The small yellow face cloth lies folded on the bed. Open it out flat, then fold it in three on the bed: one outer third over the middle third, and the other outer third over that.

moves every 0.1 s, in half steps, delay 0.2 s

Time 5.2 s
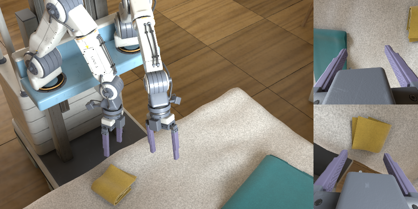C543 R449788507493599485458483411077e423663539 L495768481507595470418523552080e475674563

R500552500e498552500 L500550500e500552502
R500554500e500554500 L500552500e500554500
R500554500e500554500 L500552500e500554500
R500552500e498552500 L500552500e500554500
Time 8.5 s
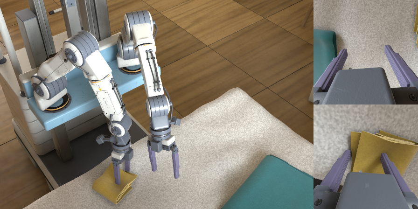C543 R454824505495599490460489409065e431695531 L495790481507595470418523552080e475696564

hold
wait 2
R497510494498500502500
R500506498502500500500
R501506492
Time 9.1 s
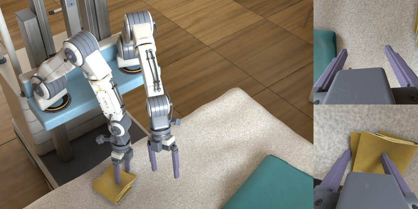C543 R454824505496599489459489409065e431695531 L495790481507595470418523552080e475696564

R500506482496500502503 L500500500
R500508472490500505500
R499508470486500505500
R500508478488500505497
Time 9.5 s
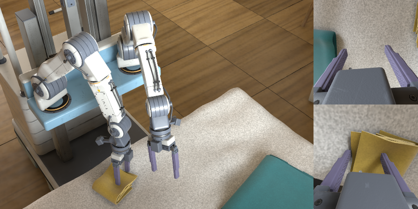C543 R454824504496599491459490409067e431696530 L495790481507595470418523552080e475696564

R499508486
hold
hold
hold
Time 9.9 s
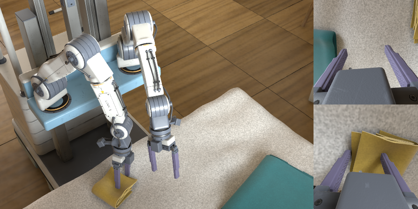C543 R454825500493599485460484410064e433697530 L495790481507595470418523552080e475696564

R500504500
R500504500500500500503
R500504500500500500503
R498504500500500500497
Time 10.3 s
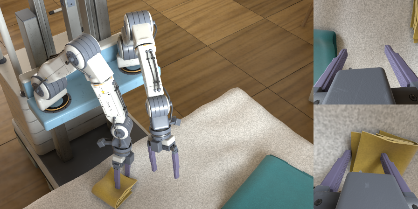C543 R454825500493599485460483410065e433697530 L495790481507595470418523552080e475696564

hold
hold
hold
R496504494
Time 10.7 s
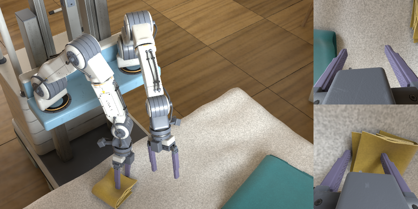C543 R454825500493598484460483410064e433697530 L495790481507595470418523552080e475696564

R493504489504500498490
R491504485504500498490
R491504485504500500490
R491502483502500500490
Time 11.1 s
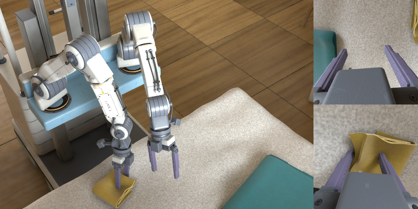C543 R454825499494599485459484410054e432697529 L495790481507595470418523552080e475696564

R491502483502500500490
R488502481502500500490
R491502483500500500490
R491502485500500500490
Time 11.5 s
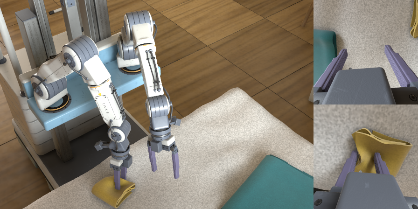C543 R452825496494599485460484410035e431697527 L495790481507595470418523552080e475696564

R493504489500500500490
R493504493502500500490
R496504496502500500492
R496504498502500500492
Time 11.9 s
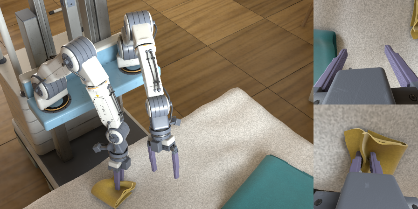C543 R451825494494599485460484410016e430697526 L495790481507595470418523552080e475696564

R496506500500500502495
R496506500500500502495
hold
hold
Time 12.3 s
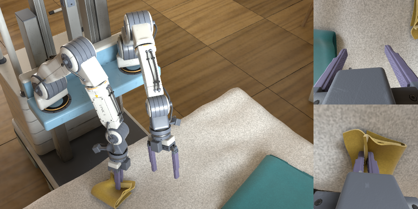C543 R451824493494599485460484410007e430697526 L495790481507595470418523552080e475696564

hold
hold
R492482501506500496500 L516498523502500500500
R488456497511500491500 L536496549504500502500
R481424492517500487500 L557492577506500501500
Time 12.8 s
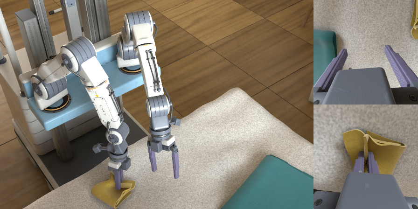C543 R451824493494599485460484410006e429696526 L495790481507595470418523552080e475696564

R481400490519500484500 L570490594508500503500
R481382490515504483500 L577490604510500501500
R481372494510508481500 L579490608510500503500
R480366498504512482490 L580490610510500501500
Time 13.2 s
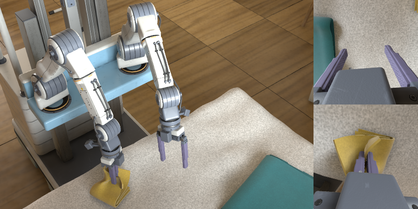C543 R448809491502600494458496409004e417688529 L506789496506596474418519553080e480691572

R480362502498516482500 L580488610510500501500
R483360508497518484500 L580490610510500501500
R487360513493522487500 L579490608510500503500
R502364528491530491500 L579490608510500503500
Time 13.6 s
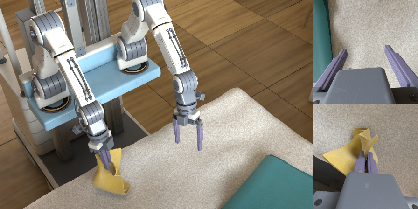C543 R445786491513599494451501413004e403678542 L519787514505598479418516554080e484686581

R520372542487536493500 L579488608510500501500
R539390561484542497500 L580490610510500501500
R554406572482544500500 L580490610510500501500
R567424583484544501500 L580490610510500501500
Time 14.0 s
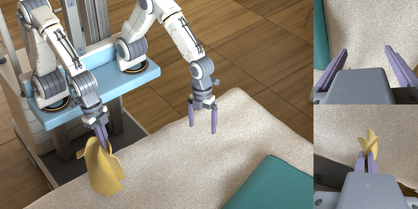C543 R447765497515598484436498423004e393674558 L532785532503599485417511555080e489684589

R578438590486542499500 L579490608510500501500
R586456595490540497500 L579490608510500501500
R593470597494536495500 L579490608510500501500
R596484594497532492500 L580490610510500501500
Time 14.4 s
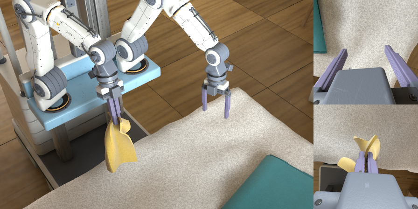C543 R459753512510596473420491441004e390673563 L545783550502599490417508556080e493683595

R596494594501528492500 L580490610510500501500
R596500594503526492500 L579490608510498501500
R596502594503524492500 L577490606510498503500
R598502594503524492500 L570490596510500501500
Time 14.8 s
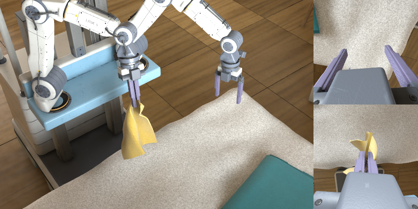C543 R475751528508595470411494456004e400674562 L559782568501600495417504556080e499685600

R596500592503522492500 L559492581508500501500
R585500581503520492500 L539494553
R570500566501516494500 L520498528
R544500542502512496500
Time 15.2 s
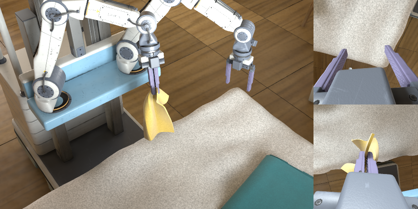C543 R491751543508595470405498467004e413678564 L569780582500600499417500556080e505687604

R522500522
hold
hold
hold
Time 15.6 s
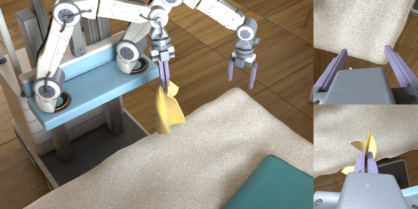C543 R496751548508595470404500472004e419680565 L570780584500600500417500556080e506687605

hold
hold
R500500500
hold
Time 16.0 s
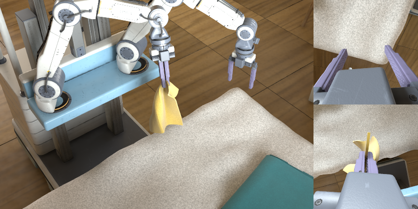C543 R497751548509595470404500472004e419680565 L570780584500600500417500556080e506687605

hold
hold
hold
hold
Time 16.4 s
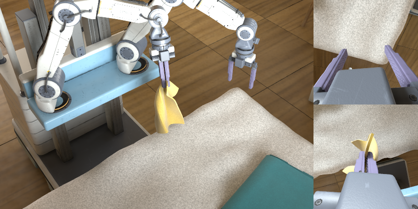C543 R497751548509595470404500472004e419680565 L570780583500600500417500556080e506687605

hold
hold
hold
hold
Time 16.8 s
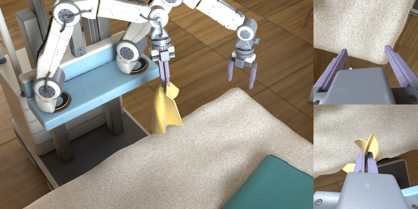C543 R497751548509595470404500472004e419680565 L570780583500600500417500556080e506687605

hold
hold
hold
hold
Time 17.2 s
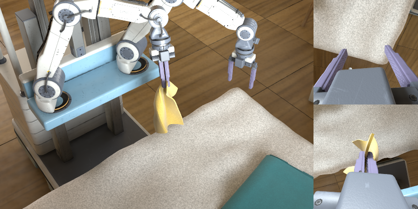C543 R497751548509595470404500472004e419680565 L570780583500600500417500556080e506687605

hold
hold
hold
hold
